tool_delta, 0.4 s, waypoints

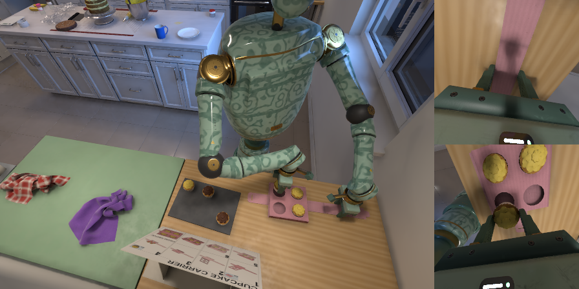R 238 843 430, -1 100 0, -17 0 -99, 53. L 494 928 350, 0 100 0, 16 0 99, 49. Base. Camera 940, -3 79 62, 100 4 0

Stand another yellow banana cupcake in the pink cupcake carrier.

R508497528500501500497 L500501500500500500490 B500500500
